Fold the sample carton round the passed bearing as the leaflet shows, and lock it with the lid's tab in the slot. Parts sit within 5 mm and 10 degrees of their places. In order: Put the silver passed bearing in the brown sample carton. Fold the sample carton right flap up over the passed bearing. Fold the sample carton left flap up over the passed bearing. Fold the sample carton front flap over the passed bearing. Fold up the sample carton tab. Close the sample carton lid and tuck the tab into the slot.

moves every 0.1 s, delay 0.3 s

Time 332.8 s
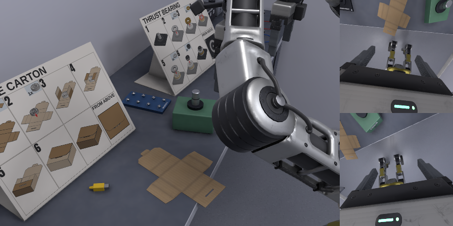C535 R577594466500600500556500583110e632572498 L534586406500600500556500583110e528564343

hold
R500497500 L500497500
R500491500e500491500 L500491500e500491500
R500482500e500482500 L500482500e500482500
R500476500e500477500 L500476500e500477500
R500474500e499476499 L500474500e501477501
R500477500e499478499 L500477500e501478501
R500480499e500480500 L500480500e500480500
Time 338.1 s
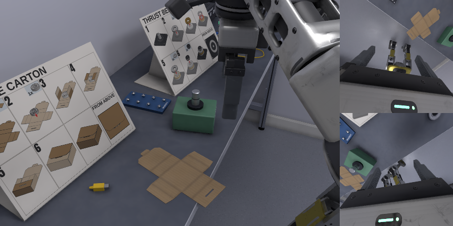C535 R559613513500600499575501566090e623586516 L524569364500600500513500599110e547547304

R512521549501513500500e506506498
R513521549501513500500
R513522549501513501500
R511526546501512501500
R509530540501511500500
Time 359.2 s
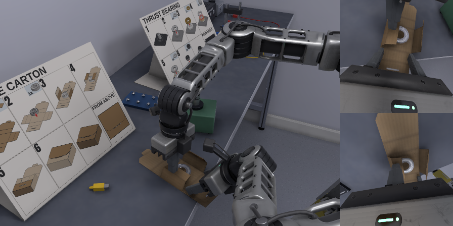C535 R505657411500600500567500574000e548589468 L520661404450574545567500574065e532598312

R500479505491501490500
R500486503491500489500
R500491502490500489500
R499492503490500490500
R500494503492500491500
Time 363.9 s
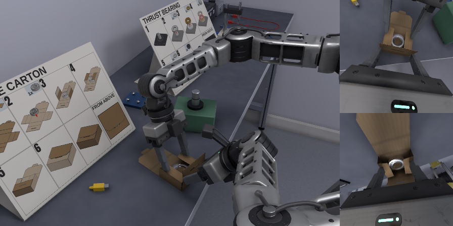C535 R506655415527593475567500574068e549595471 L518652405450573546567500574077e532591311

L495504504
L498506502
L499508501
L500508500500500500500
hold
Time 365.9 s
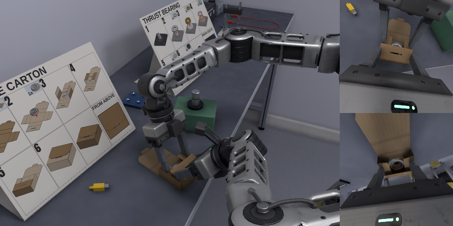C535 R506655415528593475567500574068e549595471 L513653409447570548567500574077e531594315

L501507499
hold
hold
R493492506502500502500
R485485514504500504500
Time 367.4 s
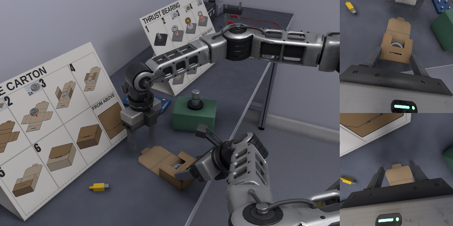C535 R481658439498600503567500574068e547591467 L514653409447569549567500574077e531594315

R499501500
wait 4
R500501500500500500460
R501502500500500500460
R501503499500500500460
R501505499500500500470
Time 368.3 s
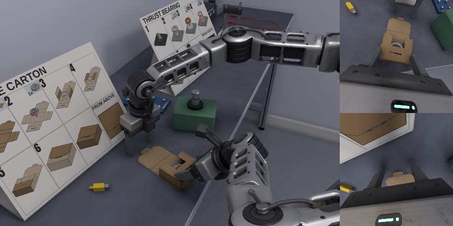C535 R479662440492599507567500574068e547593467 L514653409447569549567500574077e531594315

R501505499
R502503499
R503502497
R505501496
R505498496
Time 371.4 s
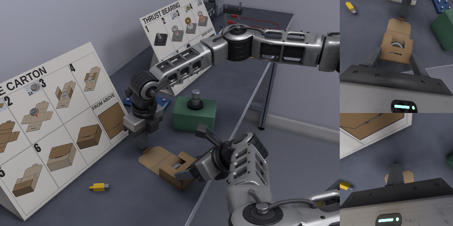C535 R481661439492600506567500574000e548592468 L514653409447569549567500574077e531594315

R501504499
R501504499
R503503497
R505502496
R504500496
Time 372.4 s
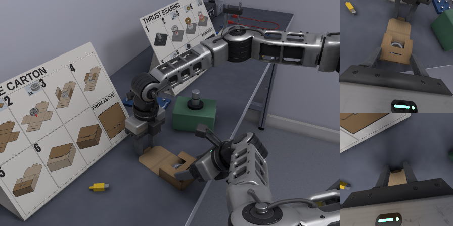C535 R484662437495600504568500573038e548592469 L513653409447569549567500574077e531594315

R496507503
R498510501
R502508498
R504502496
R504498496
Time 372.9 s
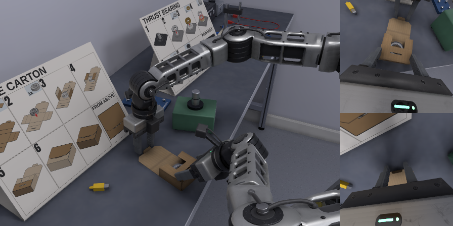C535 R483662438496600504568500573038e548593468 L514653409447569549567500574077e531594315

R502494498
R502489497
R503488496
R503492497
hold
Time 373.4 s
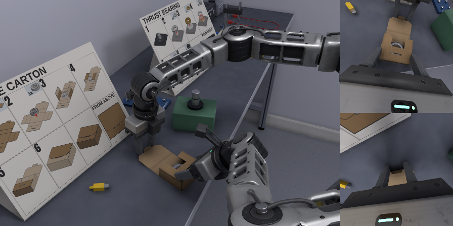C535 R484661437495600504568500573038e548592469 L513653409447569549567500574077e531594315

R501500498
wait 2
R505487494
R510473489499500499500
R516471484497500497500
R519477481496500495500
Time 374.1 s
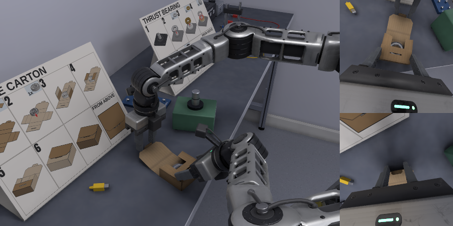C535 R484659437495600504568500573038e548591469 L514653409447569549567500574077e531594315

R521483479495500494500
R523488478494500493500
R524495479493500493500
R522501479493500493500
R520507482494500493500
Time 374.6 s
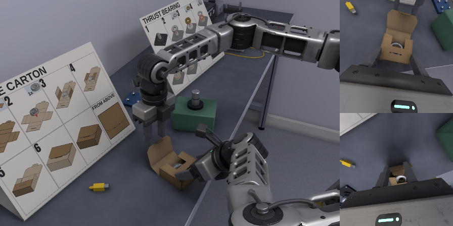C535 R494645427502600498568500573038e550584472 L514653409447569549567500574077e531594315

R517510484495500494500e500505500
R512511489496500495500
R508511492497500496500
R505513495497500497500
R503513497
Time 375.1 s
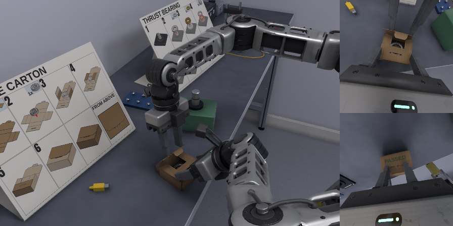C535 R505647417514598487568500573038e550587473 L514653409447569549567500574077e531594315

R499509501499500499500
R497505503
hold
hold
R499501500
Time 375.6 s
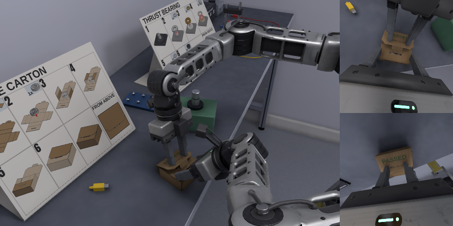C535 R507653416518597483568500573038e550591473 L514653409447569549567500574077e531594315

hold
hold
hold
hold
R502500498
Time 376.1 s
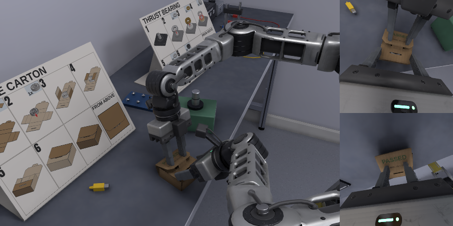C535 R506653416518597483568500573038e550591473 L514653409447569549567500574077e531594315

R504499496
R505498495
R506499495
R504500496
hold
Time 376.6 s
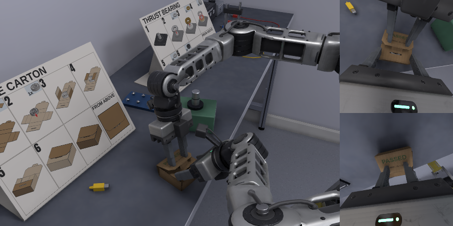C535 R508652414518597483568500573038e550590473 L514653409447569549567500574077e531594315

hold
hold
hold
hold
hold
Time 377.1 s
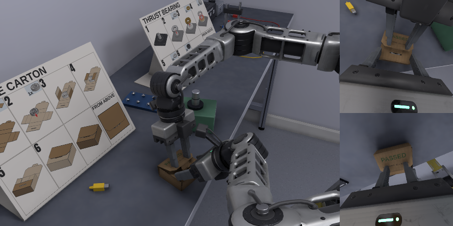C535 R509652413518597483568500573038e550590473 L514653409447569549567500574077e531594315

R499501500
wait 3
R500501500497500496500 L500505499
R501501500494500493500 L499504500
R501500500493500493500 L499503500
R501501499493500493500 L500502500
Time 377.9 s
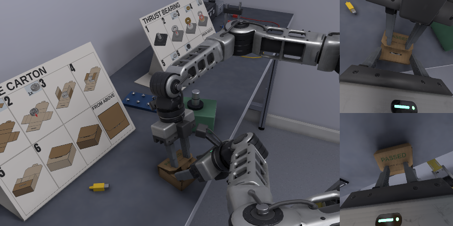C535 R509652413518597483568500573038e550591473 L514653409447569548567500574077e531594315

R502501499 L500502500
R502501498
hold
hold
R500502500
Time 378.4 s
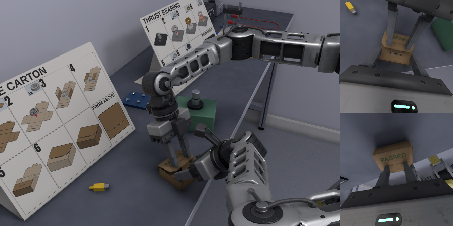C535 R509652413528592473568500573038e550594473 L513653409447570548567500574077e531594315

hold
hold
R501502499
R502502498
hold
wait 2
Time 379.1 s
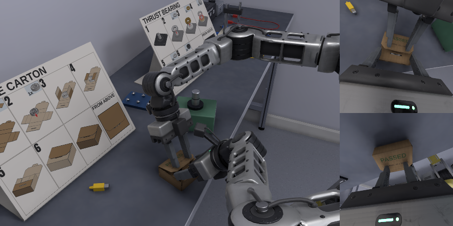C535 R510652413528592473568500573038e550594473 L513653409447570548567500574077e531593315

hold
hold
R500501500
R500500500
hold
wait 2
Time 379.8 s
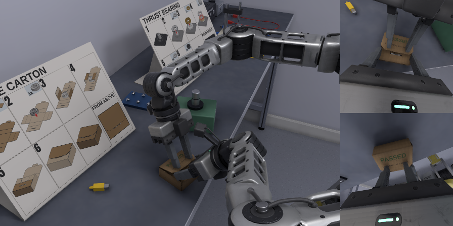C535 R510652412528592473568500573038e550594473 L513653409447570548567500574077e531593315

hold
hold
hold
hold
hold
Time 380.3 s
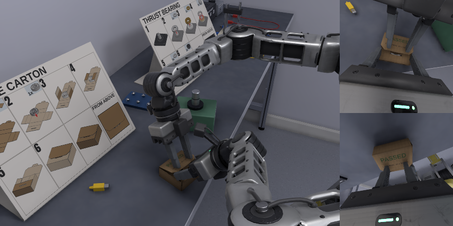C535 R510652412528592474568500573038e550594473 L513653409447570548567500574077e531593315

hold
hold
hold
R500500500 L501501500500500500504
L501500500
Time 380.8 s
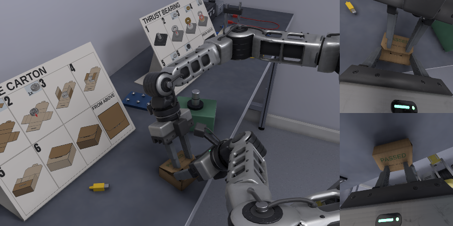C535 R510652412528592474568500573038e550594473 L513653409447570548567500574077e531593315

R500499500 L500499500
hold
L499499501
L499500502
R500501500 L499502501
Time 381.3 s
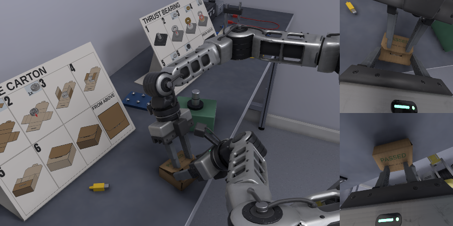C535 R510652412528592474568500573038e550593473 L513653409447570548567500574081e531593315

R501502500 L500504500
hold
R500501500
hold
hold
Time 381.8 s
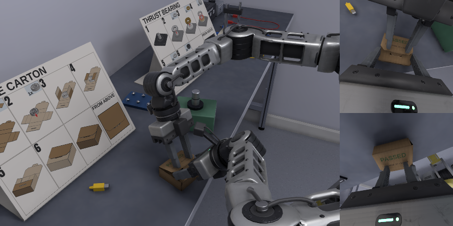C535 R511652412528592474568500573038e550594473 L513653410447570548567500574081e531593315

hold
R500502499
R499504499501500501500
R499506500502500502500
R500505500502500502500
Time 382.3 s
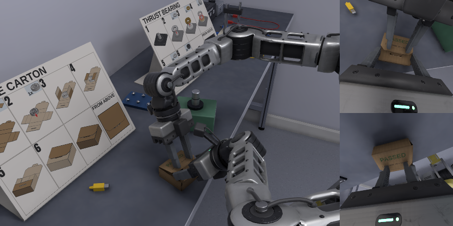C535 R511652412528592474568500573038e550594473 L513653410447570548567500574081e531594315

R500504500
R500504500501500502500
hold
R500503501501500500500
hold
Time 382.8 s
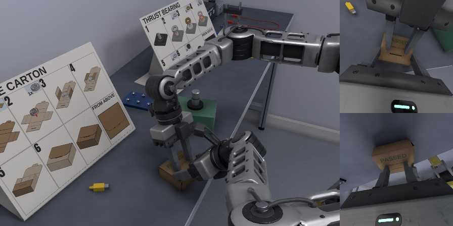C535 R511654412525594476568500573038e550594473 L513653410447570548567500574081e531594315

hold
hold
R499492501
R498482501
R498475501
R498476502
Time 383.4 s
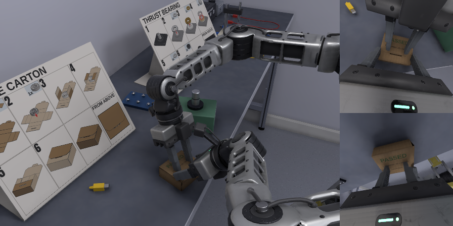C535 R511654412525594477568500573038e550593473 L513653410447570548567500574081e531594315

R499485502
hold
hold
hold
hold
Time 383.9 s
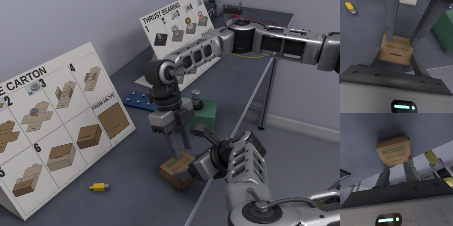C535 R510644413525594477568500573038e550589473 L513653410447570548567500574081e531594315

R495488503500500500532 L501493499
R492477507 L503484497499500499500
R491473508 L510478490499500499500
R493478507 L519478483499500499500
R496487503 L523478479498500498500
R499496501 L523479479498500498500
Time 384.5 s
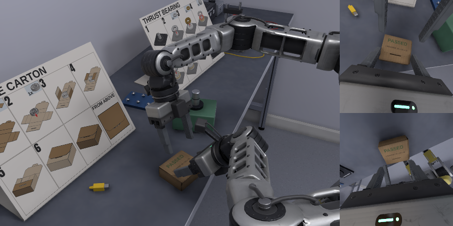C535 R507636415525594477568500573070e550585473 L515648408448571547567500574081e531589313

L521483481498500498500
L517487485
L509492492
hold
hold
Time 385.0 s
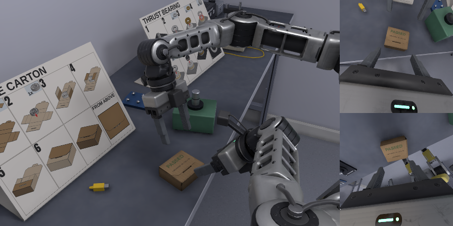C535 R506633416525594477568500573070e550584472 L526638397450574546568500574081e534582304

hold
R502512498502500502540
R504525496504500505500e501503503
R506534495505500506500
R506537495506500506500
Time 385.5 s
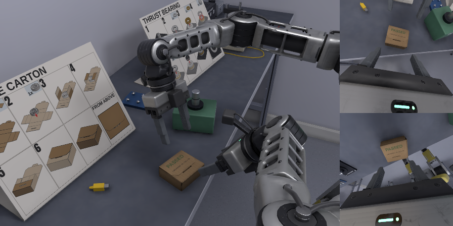C535 R506634416524595478568500573090e550584473 L527637397450574545567500574081e535581304

R505536496505500505500
R504532496503500504500
R503526498502500503500
R502519498502500502500
R501511499
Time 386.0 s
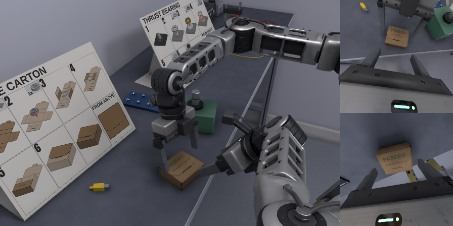C535 R509653413515598487568500573110e550590473 L527637397450574545567500574081e535581304

hold
hold
hold
hold
hold
R500499500
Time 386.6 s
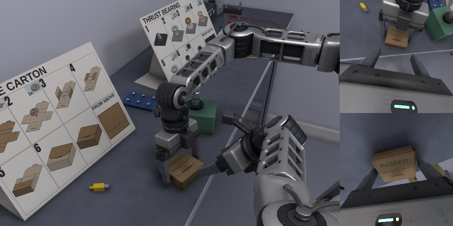C535 R510659413513598488568500573110e550592473 L527637397450574545567500574081e535581304

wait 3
R500500500500500500479
hold
hold
R501500501500500500497
hold
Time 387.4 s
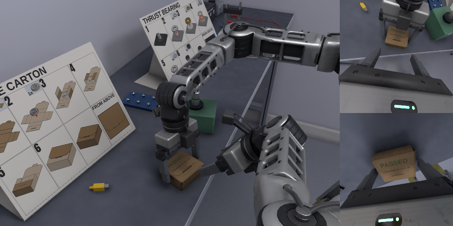C535 R510658413513598488568500573096e550592473 L527637397450574545567500574081e535581304

R500500500
R500500500500500500496
R500500500500500500509
hold
hold
hold
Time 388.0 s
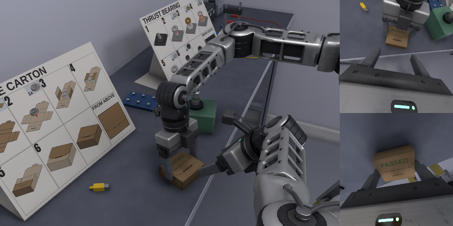C535 R510658413513598488568500573089e550592473 L527637397450574545567500574081e535581304

hold
R500500500500500500514
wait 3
R500492500
R499478501499500499500
R497466503497500498500
R495459505495500495500
